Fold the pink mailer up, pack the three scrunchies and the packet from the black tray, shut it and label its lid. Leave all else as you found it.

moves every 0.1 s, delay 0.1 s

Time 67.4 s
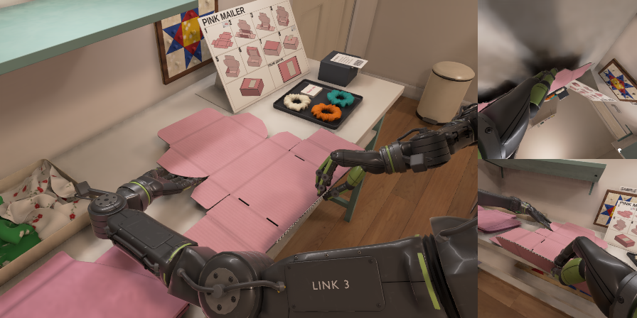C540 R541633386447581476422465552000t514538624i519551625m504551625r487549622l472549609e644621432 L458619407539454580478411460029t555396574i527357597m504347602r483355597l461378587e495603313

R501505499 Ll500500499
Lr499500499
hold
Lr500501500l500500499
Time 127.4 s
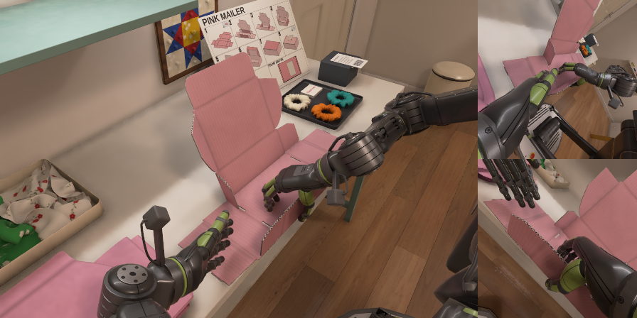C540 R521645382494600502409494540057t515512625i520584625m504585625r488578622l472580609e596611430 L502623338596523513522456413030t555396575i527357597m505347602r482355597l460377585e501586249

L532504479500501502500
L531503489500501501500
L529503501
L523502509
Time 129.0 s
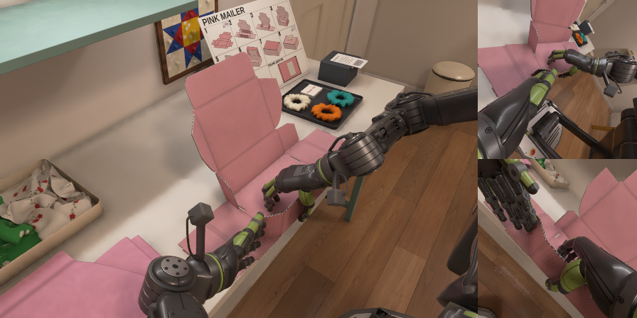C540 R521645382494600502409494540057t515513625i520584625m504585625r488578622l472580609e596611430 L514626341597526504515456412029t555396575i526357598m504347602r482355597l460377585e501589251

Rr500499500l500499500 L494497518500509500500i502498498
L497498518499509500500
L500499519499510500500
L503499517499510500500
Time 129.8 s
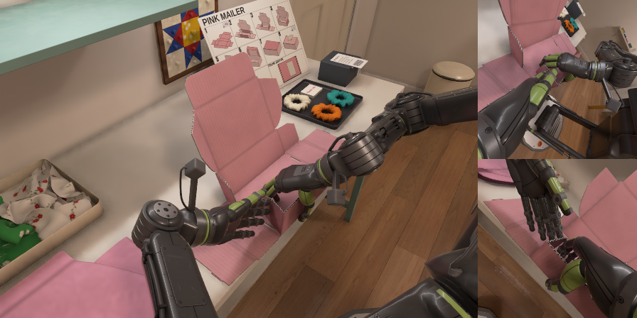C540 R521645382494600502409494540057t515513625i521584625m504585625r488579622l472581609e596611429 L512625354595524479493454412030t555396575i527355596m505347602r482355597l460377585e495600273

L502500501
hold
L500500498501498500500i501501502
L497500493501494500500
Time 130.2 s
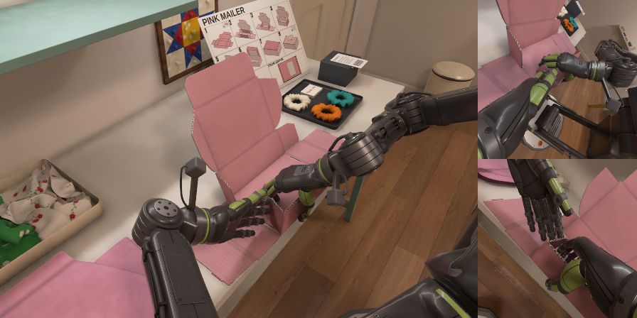C540 R521645382494600502409494540057t515513625i520584625m504585625r488579622l472581609e596611430 L512625353595525479492453412031t555396575i527355594m505347602r482355597l460377585e495600273

L495499485500490499500i501502503
L496499478499487497500i500501500e508483464
L496496475497486494500i500501501
L495491478495487490500i499499498
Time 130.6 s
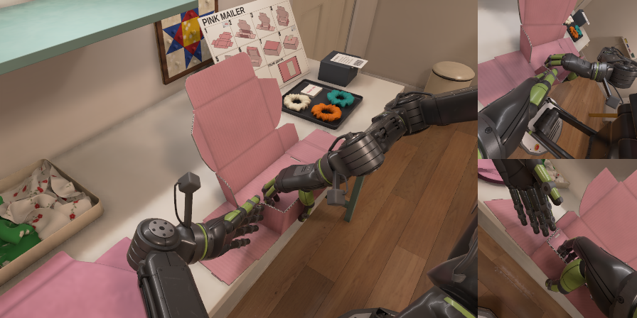C540 R521645382494600502409494540057t515513625i521584625m504585625r488579622l472581609e596611429 L510625348597523492504454411030t556396575i528356597m505347602r482355597l460377585e497596263

L493488482493488488500i499499498
L492487485492489487500i500498497
L491489488492490486500
L489491491492491486500
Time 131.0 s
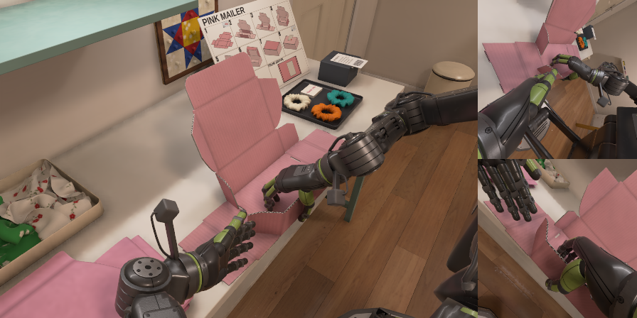C540 R521645382494600502409494540057t515513625i520584625m504585625r488579622l472581609e596611430 L508620340599507509511444418029t555396575i526359600m505347602r482355597l460377585e500589252

L487491493492492485500
L484491495492492485500
L483493497491493485500
L482494497491493485500
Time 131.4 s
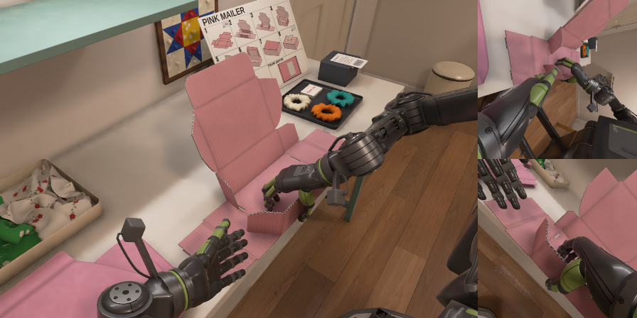C540 R521645382494600502409494540057t515513625i520584625m504585625r488579622l472581609e596611430 L503616337597490521509434425029t555396575i527359600m505347602r482355597l460377585e501586249

R505507500500501498500t500506499i500495500m500498500 L482495498492492485500
R507506499500501500500t501514498i500491500m500496500 L482495499492492485500
R510503498501501502500t501521496i500486499m500493500 L483497499492492485500
R512499496502502504500t501520497i500486499m500492500 L484499498491492486500
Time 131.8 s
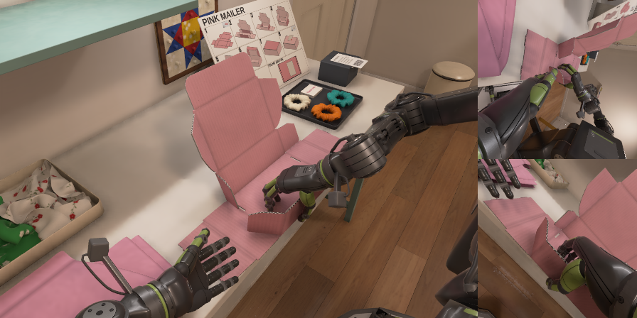C540 R522645382493600503409492541054t515516624i521584625m504586625r488579622l472581609e597612429 L493613336588470536500423437029t555396575i527359600m505347602r482355597l460377585e501587250

R511495495503503506500t501519496i500485498m500492499r500496500l500496500e501503499 L485500497491491486500
R510491494503503507500t501514497i500489499m500491499r500493500l500492500 L485499497491491487500
R509490494503502507500t500510497i500491499m500491499r500491500l500491500 L485500497491491487500
R507492495503502506500t500507498i500493499m500493499r500493500l500493500 L485500498491491487500e502502498
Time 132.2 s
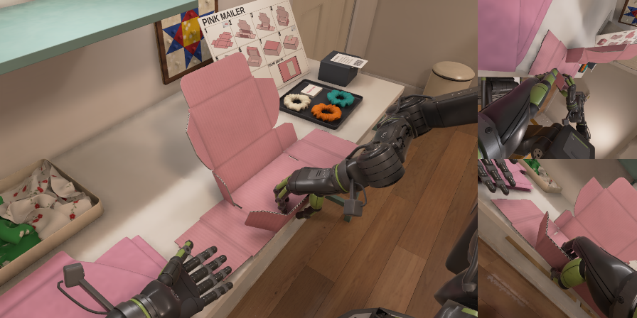C540 R526643380484598508412482543018t517538620i521567624m504575624r488575622l472577610e598613429 L485612336575459552490416447029t555396575i527359600m505347602r482355597l460377585e501586249

R505494497502501504500t499501500m500495500r500494500l500494500 L485501499491491486500e504506498
Rt500504499i500495499m500495500r500495500l500495500 L486501499491491486500e505507497
L486501499491491487500e506507497
Rt501506498i500495499m500496500r500497500l500497500 L485501500490490487500e506508498
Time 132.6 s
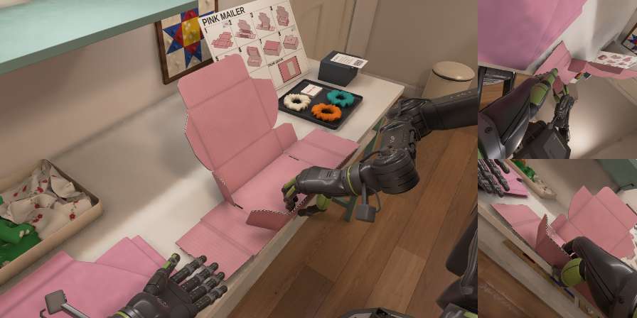C540 R527641379478597511414476544006t517543619i521561623m504567624r488566622l472568610e598614428 L477613336558453567479412457029t555396575i527359600m505347602r482355597l460377585e503588248

Rt501507498i500495499m500497500r500497500l500497500 L487500500492491488500
Ri500494499m500497500r500497500 L490500500494493490500e504506499
Rt500507498i500493499r500497500l501497500 L494500500496496494500
Rt500508498i500492498m500497500r500497500l501497500 L498500500498498497500
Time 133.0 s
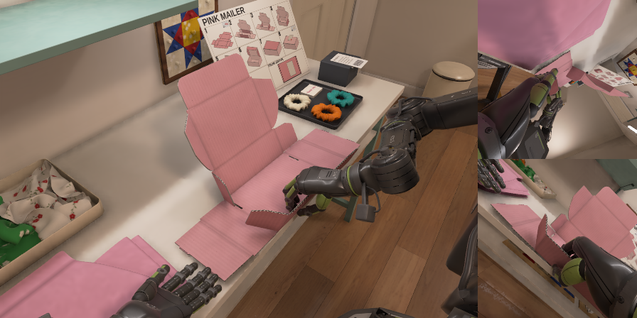C540 R527641379479597511414476544002t517545619i521560624m504562624r488562622l472564610e598614428 L471613336540453579468412464029t555396575i527359600m505347602r482355597l460377585e505590248

Rt500509497i499491498r500497500
Rt500510496i499490497m500497499r500497500l500497500
Rt500510496
Rt501511496i500489497m500498500r500498500l500498500
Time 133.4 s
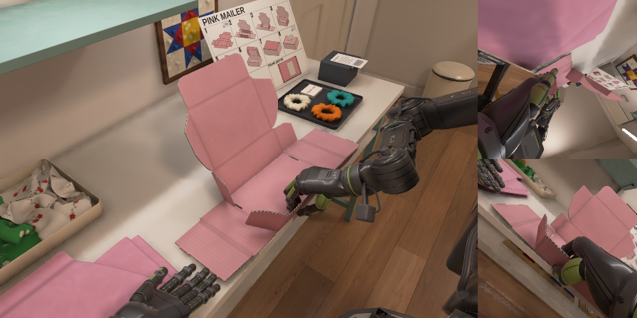C540 R527641379479597511414476544000t517545620i521560625m504560624r488559622l473561610e598614428 L470614336537454581466412465029t555396575i527359600m505347602r482355597l460377585e505590247

Ri500489496
Rt501512495i500488496m500498500r500498500l500498500 L502498500
hold
L502498500
Rt501513494i499487496r500499500
hold
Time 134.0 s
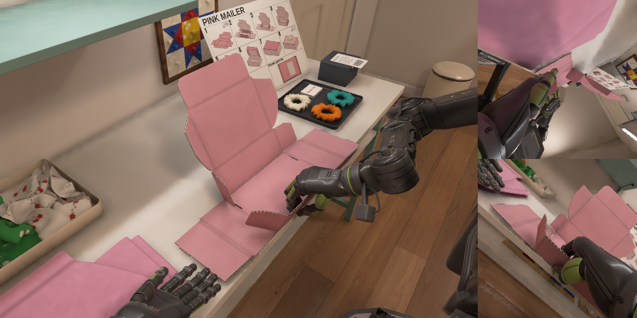C540 R527641379479597511414476544000t517545621i521560625m504557623r488555622l472558610e598614428 L470613336537454581467412465029t555396575i527359600m505347602r482355597l460377585e505590247

R500498500499500499500
R498489503497500495500
R495478506495500490500t501514494i500487495m500498500r500499500l500499500
R493474507494500487500
R492475508493500486500
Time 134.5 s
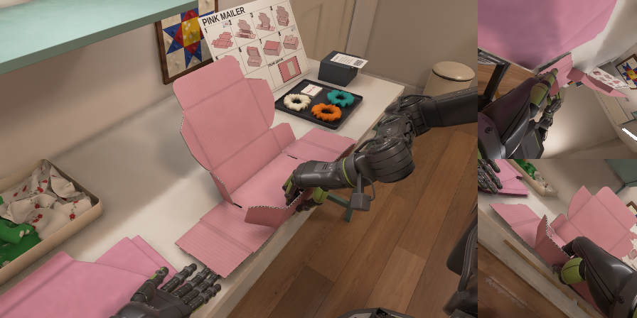C540 R526636380486599507412484545000t517545621i520559625m504557624r488555622l472557610e596612428 L470613336537454581467412465029t555396575i527359600m505347602r482355597l460377585e505590247

R491475509493500486500e479477504
R491476509493500487500t501515493i499486495r500499500l500499500e479471507
R494485505496500492500
hold
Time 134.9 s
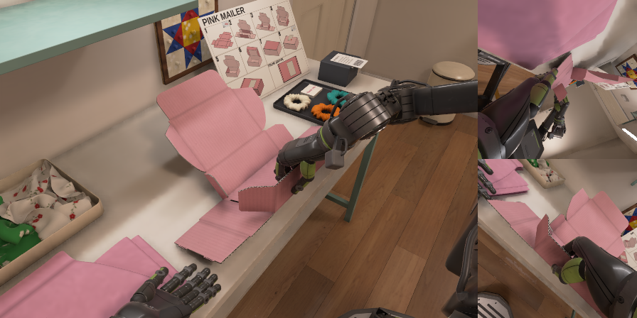C540 R523626383506600497411507546000t517545621i521559625m504557624r488554622l472556610e587602430 L470613336537454581467412465029t555396575i527359600m505347602r482355597l460377585e505590247

R502499500500500499500
R502499500
hold
L501499501
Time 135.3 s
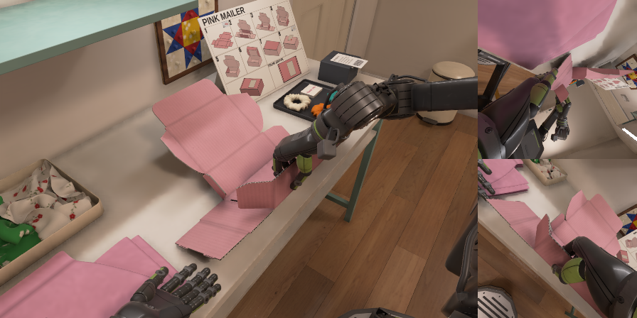C540 R522625383510599495412511546000t516545621i520559625m504557624r488554622l472556610e586601430 L470613336537454580467412465029t555396575i527359600m505347602r482355597l460377585e505590247

L502501506499500499500
L504503511497500498500e501510505
L505505516496500497500
Rt502516493m500499500r500501500 L506505519496499497500e502516508
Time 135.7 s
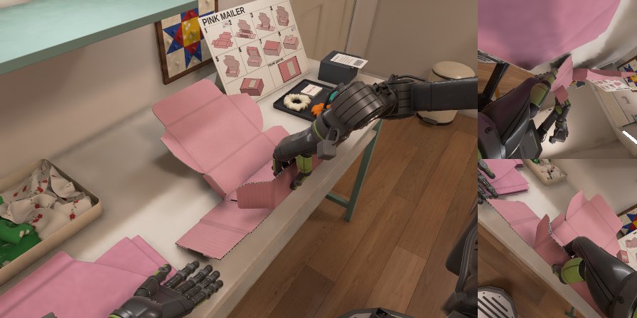C540 R522625383510599495412511546000t516545621i520559625m504557624r488554622l472556610e586601430 L471615339536455582465412468029t555396575i527359600m505347602r482355597l460377585e505592248

L508505519498499497500
Rm500498500r500499499 L511505517499500498500e503515508
L511504514500500499500
Rt501516492i500485494l500499500 L509502510500500499500
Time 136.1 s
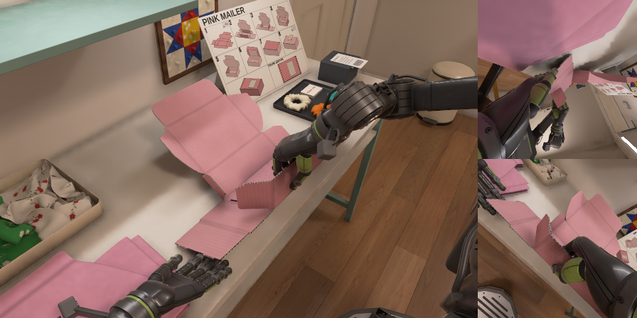C540 R522625383510599496412511546000t517546622i520559626m504557625r487554622l472556610e586601430 L474617347534456583461413470029t555396575i527359600m505347602r482355597l460377585e506599251

Ri500484494r500498499 L506501505
hold
hold
hold
R504504497501500504500e502497505 L502498500501501501500
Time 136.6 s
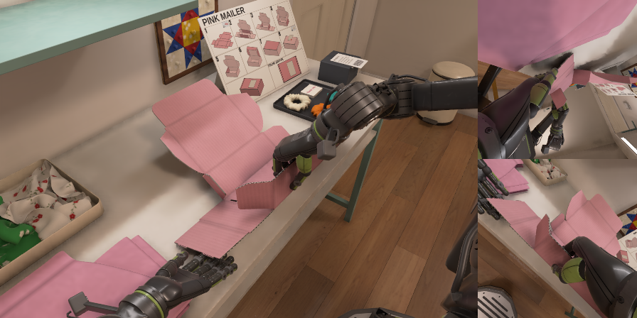C540 R522625383510599496412511546000t516546622i520559626m504557625r487554621l472555610e586601430 L476618349534456583461413470029t555396575i527359600m505347602r482355597l460377585e507600252

R507511494503500508500e505496508 L502498500502503502500
R510518493506500511500t502517491r500499500 L502498500503504504500
R512522492507500513500 L503498501504505505500i500498497
R512524493506500513500 L503499501504505505500
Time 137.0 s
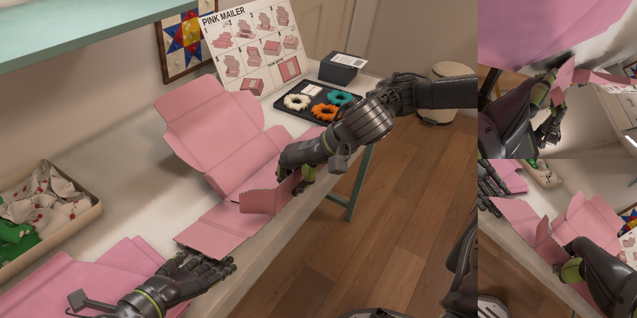C540 R524630382499600501411499546000t517546621i520559626m504557625r487554621l472555610e588601432 L476618349538455581462413469029t555396575i527359600m505347602r482355597l460377585e506601253

R510523495505500511500 L503498501504505505500i500497496
R507521496505499509500 L503498500504505505500
R505518496504499508500 L502499500504505505500i500497495
R503512497503500506500 L502499500503505504500i501497495
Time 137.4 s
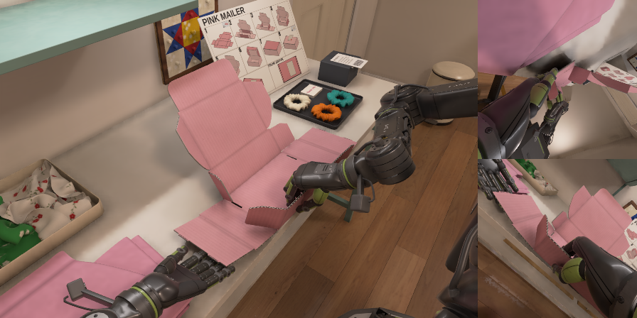C540 R527640380482598509413480545000t517546621i520559626m504557625r487554622l472555610e594607431 L477618349548453575466412466029t555396575i526358599m505347602r482355597l460377585e505603257

R502507499502500504500 L503498500503504504500i501497495l501502502
R502503500501500502500t501517492i500483494r500500501 L503498499503504504500i501498495l501500500
R502503500 L502498500503503503500i500498494
Li500500497
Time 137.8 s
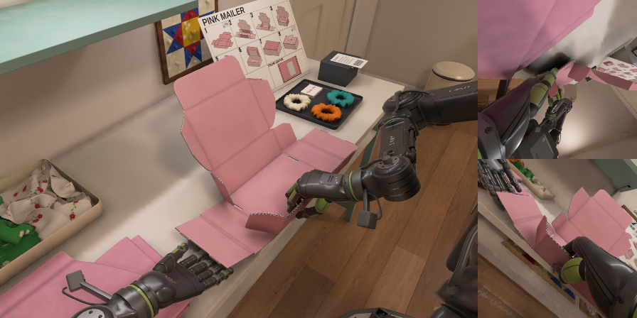C540 R527643379475596513415472544000t517547621i521560626m504557625r487554622l472555610e596610430 L478618348555453569469412465030t555396575i527356597m505347602r482355597l460378586e504605260

Li500500501l500499499
L501499500500500501500l500499499
hold
Rt500513494i499486495r501500500
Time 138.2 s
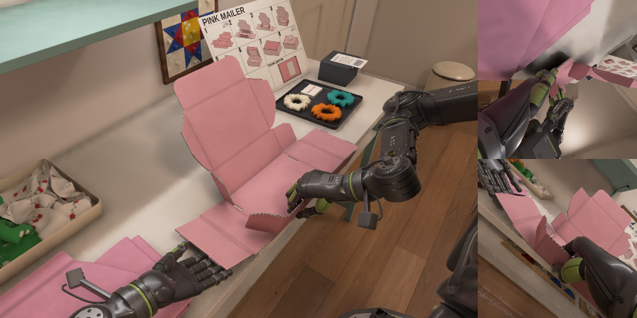C540 R527643379475596513415472544000t517547621i521560626m504557625r487554623l472555610e596610430 L478618348557453568470412464030t555396575i527356595m505347602r482355597l460376585e504605260

R501501500t500504499i500495499m500499500r501500500 Li500501501l501500500
R501499500t500499500i500501500m500501500r500501500l500501500 Lr500501501
Rt500497500i500503500m500503500r499503500l500504500 Li500501501l501500499
Rt500496500i500505500m500505500r499506500l500506500 Li500501502
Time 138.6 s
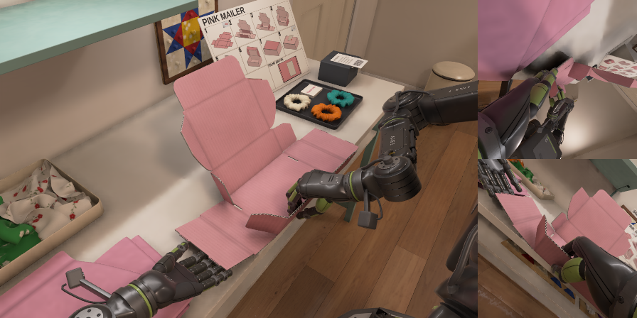C540 R527643379475596513415472544000t518545622i521561626m504558625r488554623l472555610e596610430 L478618348557453568470412464030t555396575i527356596m505347602r482355597l460376585e504605260

Rt498485501i500508499m500509500r500513499l500512500 Ll501501500
Rt498485502i500506499m500506500l501508500 Ll500501501
Ri500502499l500507500 Li499500500
Rt499495501i500499500m500501500r500502500l500504500
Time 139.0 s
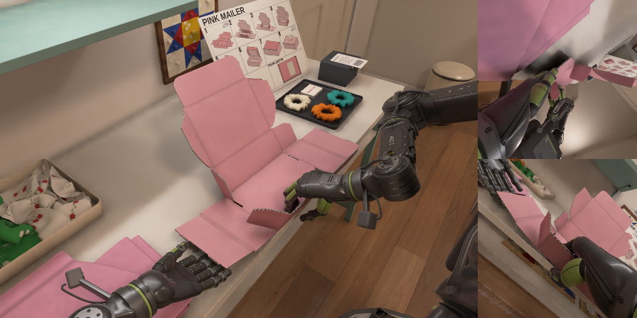C540 R527643379476596513414473544019t516533623i521568626m504566625r487566622l472566610e596610430 L478618348557453568470412464030t555396575i527357597m505347602r482356598l461377585e504605260

R501498502t500490501i500505500m500508500r500507500l500510500
R503497506499501499500 Li500500499
R506496510498501497500t500490500i500508500m500509500r500509500l500509500
R508495515497501496500t500484500i500515500m500515500r500515500l500513500 Li501500500
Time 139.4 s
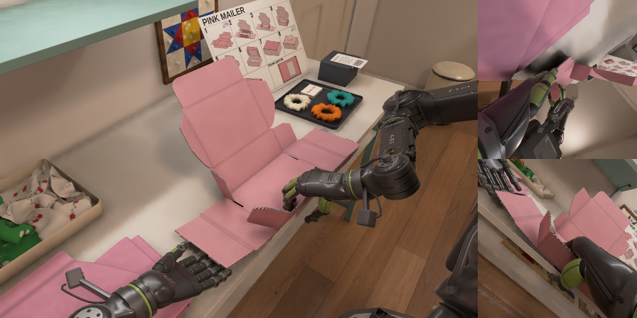C540 R528642380477596512415473545035t515522624i521572625m504572625r487573622l473575610e596610431 L478618348557453568470412464030t555396575i526356597m505347602r482356598l460378585e504605260

R511496520497501494500t500491500i500508500m500508500r500508500l500508500
R516498526496501492500t500484500i500516500m500515500r500515500l500514497
R516500526496502492500t500494500i500505500m500505500r500505500l500504499
R512502520496502493500t500485500i499515500m500515500r500515499l500512495
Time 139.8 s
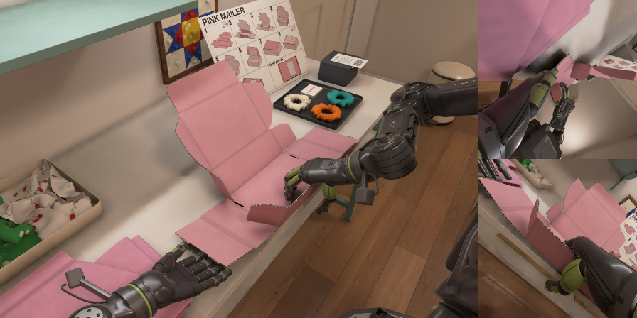C540 R533641388485599508413484547062t515508625i522586626m504586625r487586622l472588609e603607437 L478618348557453568470412464030t555396575i527356596m505347602r482356598l460378585e504605260

R507505512497501495500t500485499i499512499m500516500r500515499l501508496 Li500501501
R504509507t500486498
R502511503500500499500i500507498l500506497
R501511501m500503500r500502500l499506497
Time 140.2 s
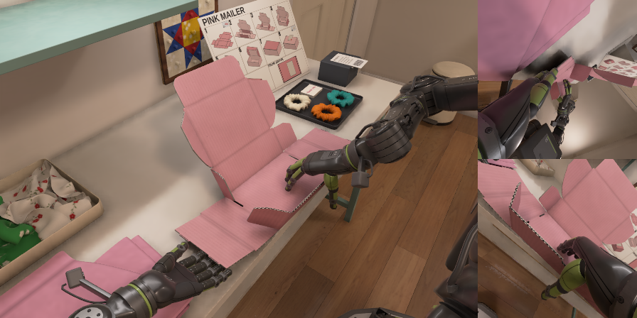C540 R536644394493600504413492549096t515490624i521601625m504604626r487604621l474597606e609606441 L478618348557453568470412464030t555396575i527357597m505347602r482356598l460378585e504605260

R501509500m500502500l498506497
R502509500499500498500l499505497
R501508501 Li499500501
Rl500502499
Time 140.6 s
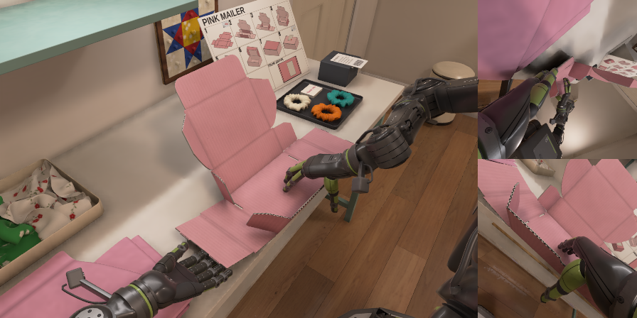C540 R536646394492600505413490549096t515488623i521606624m503606624r487606621l472603603e610607440 L479618348557453567470412464030t555396575i527357597m505347602r482356598l460378585e504605260

Rm501502501 Li499501500
Li499501501
Li500500499
Li500501500
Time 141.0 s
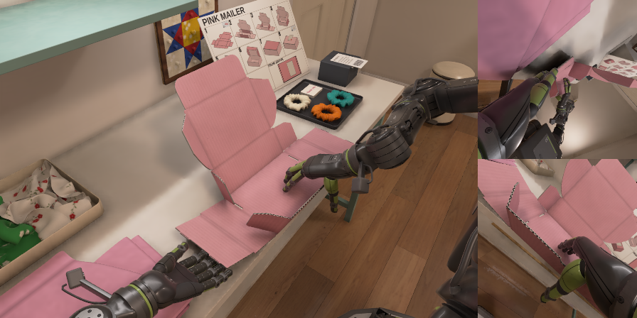C540 R536646394491599505413490549096t515488623i521606624m504606624r487606621l472604602e610607440 L479618348557453567470412464030t555396575i526357597m505347602r482356598l460378585e504605260

Rm501503502
Li500501502
Li500499500
Li500500501
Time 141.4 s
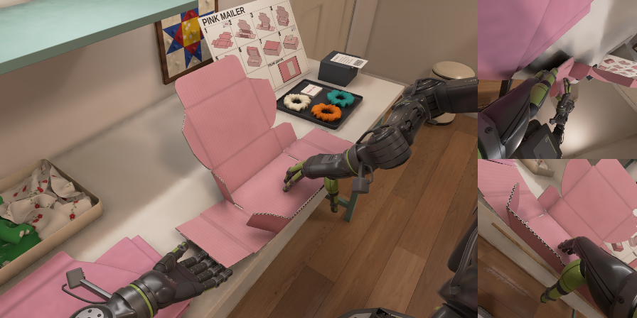C540 R536646394491599505413490549096t515488623i521606624m504606625r487606621l472605602e610607440 L479618348557453567470412464029t555396575i526357596m505347602r482355598l460378585e504605260

Li500501501
Rm501504501
hold
Rm502504501
Li501501501
hold
Rm501502500
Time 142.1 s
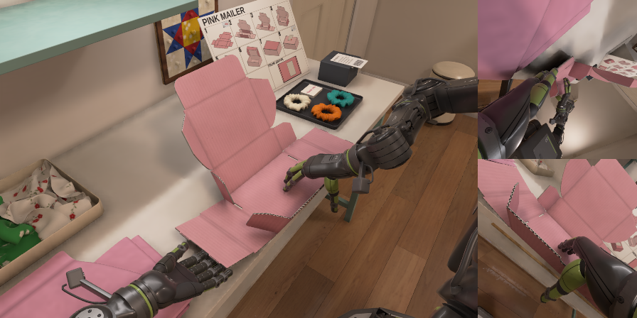C540 R536646394491599506414489549096t515488623i521606624m504606626r487606621l472605602e610607440 L479618348557453567470412464030t555396575i526357597m505347602r482355598l460378585e504605260

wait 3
Rm501501501
hold
Rm501500501
hold
Li499500500
Rm500499501
hold
hold
Rm500499502
hold
Rm501498502
Li500500501
hold
hold
